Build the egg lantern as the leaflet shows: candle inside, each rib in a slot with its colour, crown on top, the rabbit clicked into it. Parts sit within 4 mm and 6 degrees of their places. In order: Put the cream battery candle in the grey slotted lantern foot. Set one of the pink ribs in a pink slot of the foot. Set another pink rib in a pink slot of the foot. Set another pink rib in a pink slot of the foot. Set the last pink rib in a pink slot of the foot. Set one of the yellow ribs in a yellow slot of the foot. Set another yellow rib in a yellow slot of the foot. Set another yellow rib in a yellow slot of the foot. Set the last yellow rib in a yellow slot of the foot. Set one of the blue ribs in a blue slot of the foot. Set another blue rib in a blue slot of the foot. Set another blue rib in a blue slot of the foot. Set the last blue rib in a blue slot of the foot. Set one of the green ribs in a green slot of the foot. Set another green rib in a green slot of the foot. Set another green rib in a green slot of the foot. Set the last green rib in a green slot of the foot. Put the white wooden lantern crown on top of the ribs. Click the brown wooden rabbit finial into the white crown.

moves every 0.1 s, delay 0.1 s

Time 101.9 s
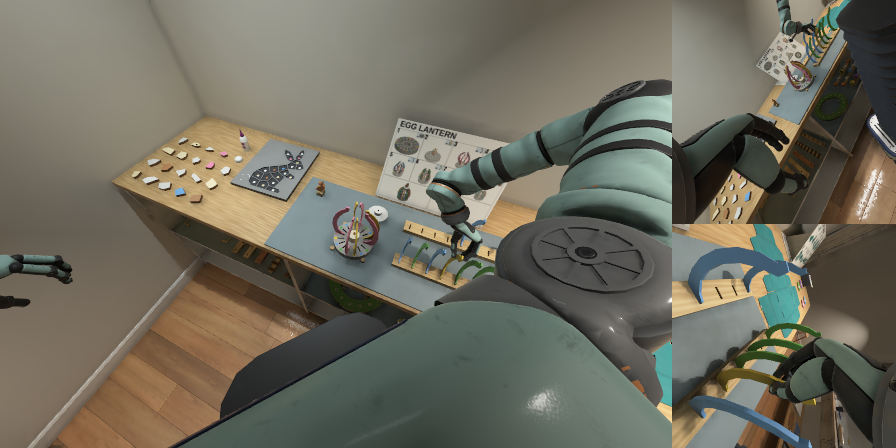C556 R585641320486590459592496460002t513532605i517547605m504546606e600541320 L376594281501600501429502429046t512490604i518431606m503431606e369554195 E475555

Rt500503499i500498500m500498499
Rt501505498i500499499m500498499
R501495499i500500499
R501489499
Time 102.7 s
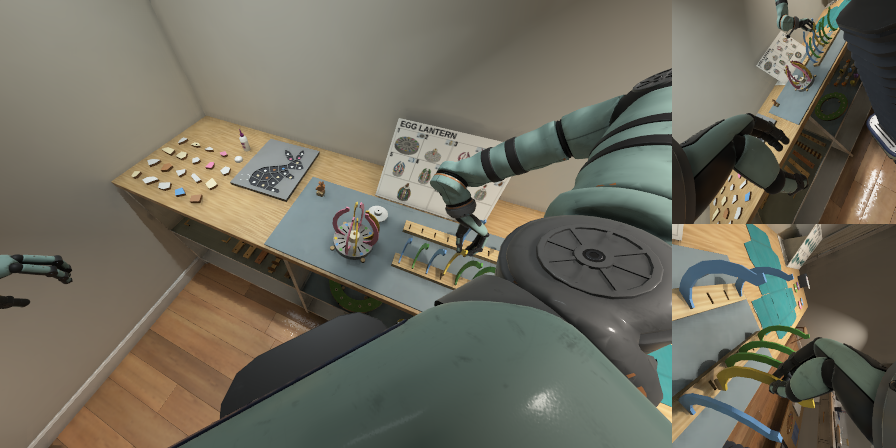C556 R585631320487591460592496461001t513533605i517547605m503545606e604535315 L376594281501600501429502429046t512490604i518431606m503431606e369554195 E475555

R499438498499481500500
R497438499499475500500i500497499
R490445502499472499500
R481455505499472499500
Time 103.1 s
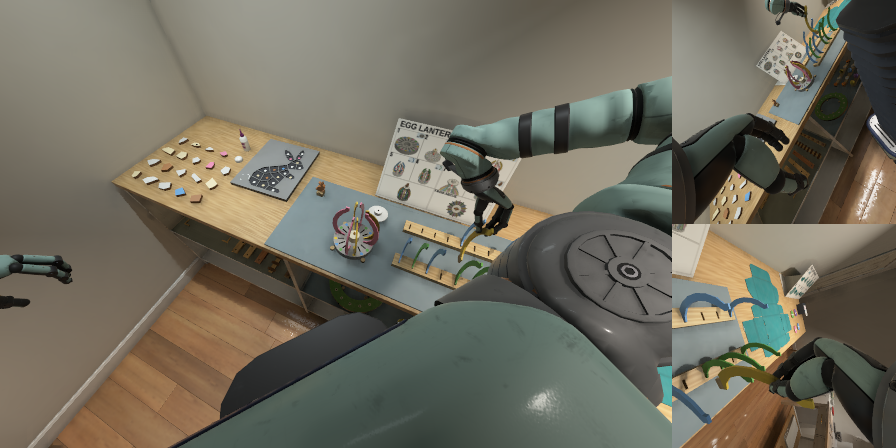C556 R585605321497591459599497488001t513533605i517547606m503545606e611526303 L376594281502600501429502429046t512490604i518431606m503431606e369554195 E475555

R464472511499472499500
R449487517499472499500
R442495520499472500500e450486548
R439498521499472500500e443486544
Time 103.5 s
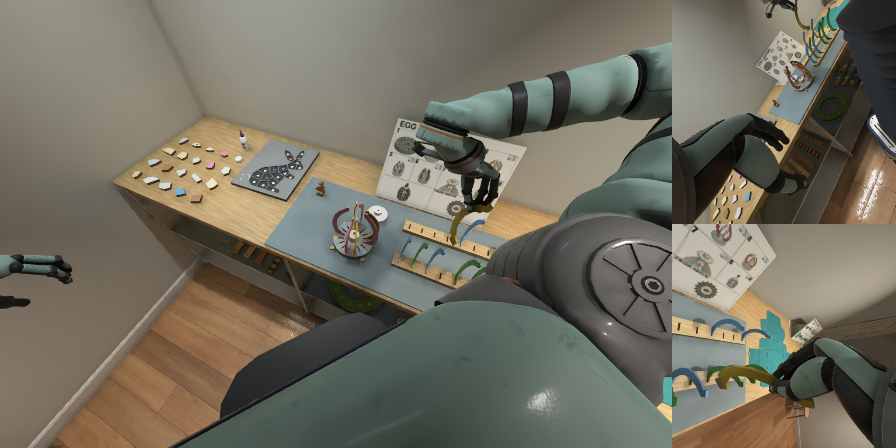C556 R570592326516591461595496530001t513533605i518547605m503545606e603522312 L376594281501600501429502429046t512490604i518431606m503431606e369554195 E475555

R438498519499472500500e441491538
R439498518500472501500e443494529
R440498518500472502500
R440499518500472502500
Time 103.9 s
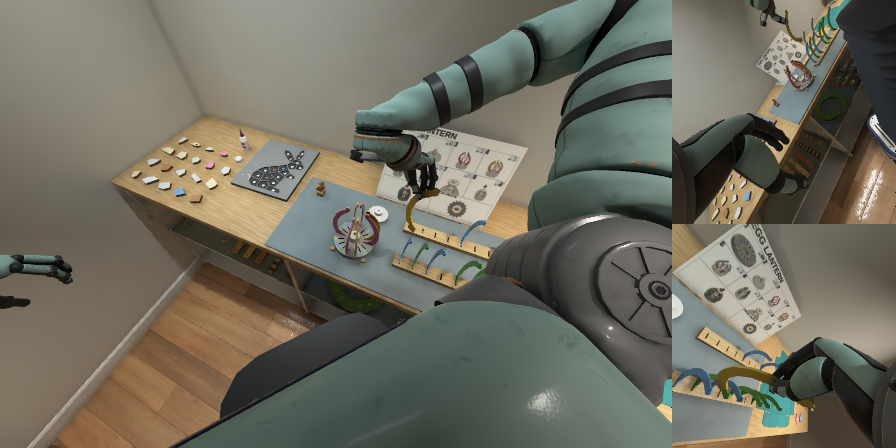C556 R541591336534590473570496571001t513533605i518547605m503545606e572516330 L376594281502600501429502429046t512490604i518431606m503431606e370554194 E475555

R440499519500472501500
R440499519500472501500
R440499519500472501500
R442501519501472502500e464507503
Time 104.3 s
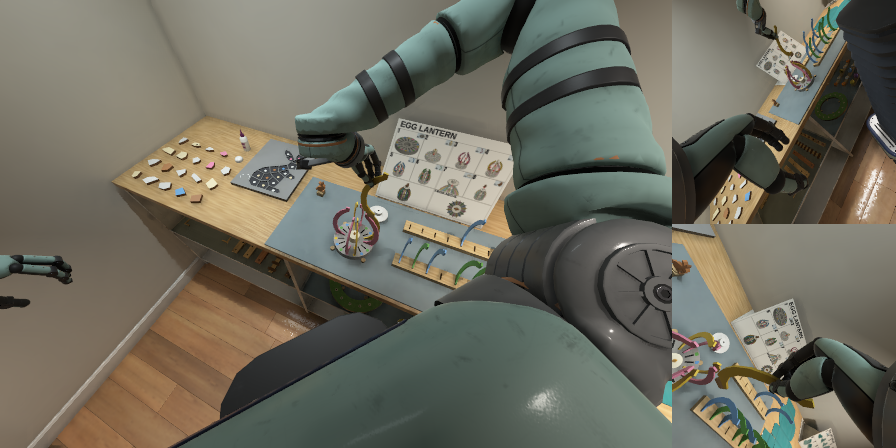C556 R518591344541590486539496592001t513533605i518547605m503545606e555515334 L376594281501600501429502429046t512490604i518431606m503431606e370554195 E475555

R452510515501476502500e472514504
R466521511500482501500e475517504
R483537507500489501500e479519504
R497550502e480523504
